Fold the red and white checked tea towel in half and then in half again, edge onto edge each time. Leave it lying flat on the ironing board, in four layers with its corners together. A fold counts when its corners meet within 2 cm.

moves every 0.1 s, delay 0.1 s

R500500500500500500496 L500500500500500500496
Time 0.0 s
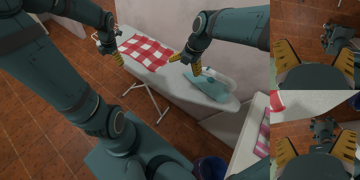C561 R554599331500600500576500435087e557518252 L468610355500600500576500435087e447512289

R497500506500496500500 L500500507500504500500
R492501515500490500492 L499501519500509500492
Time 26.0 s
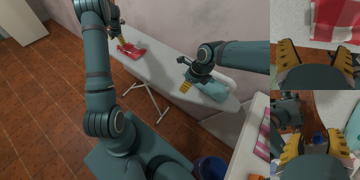C561 R560614316500600500565500576051e572520246 L466635423500600500575500434081e464549347

hold
L510503500500500500486
L520507499500499500476
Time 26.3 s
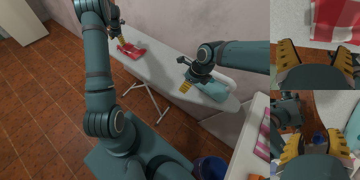C561 R560614316500600500565500576051e572520246 L466635423500600500575500434081e464549347

L525512498
L523515498500500500474
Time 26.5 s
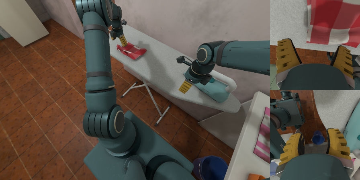C561 R561614316500600500565500576051e572520246 L470637423500600500576500435081e466550348

L514520494
L504524490
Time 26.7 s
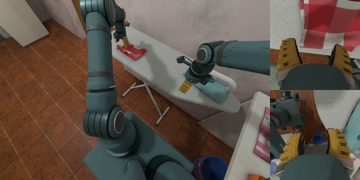C561 R560614316500600500565500576051e572520246 L475640422500600500576500435062e468551348

L495523489
L492520490
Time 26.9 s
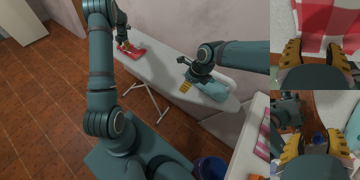C561 R560614316500600500565500576051e572520246 L476645420500600500576500435056e469551349

L494514493
L497510496
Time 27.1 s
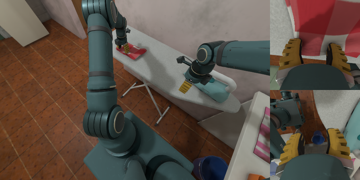C561 R561614316500600500565500576051e572520246 L475649418500600500576500435056e468552349

L499506499
L500502500
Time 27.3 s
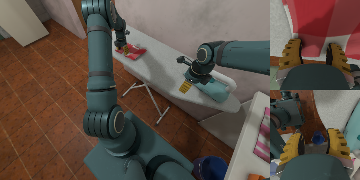C561 R561614316500600500565500576051e572520246 L474651417500600500576500434056e468552349

L500496500
L500488500500500500506
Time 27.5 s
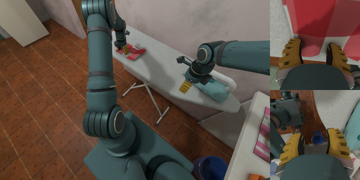C561 R560614316500600500565500576051e572520246 L474651417500600500576500434056e468552349

L499478500
L497469499500500500517
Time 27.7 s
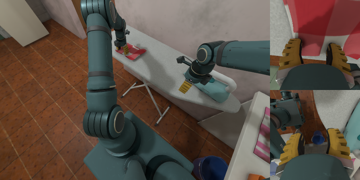C561 R560614316500600500565500576051e572520246 L474649417500600500576500434056e467551348

L491460497
L485453496500500500520
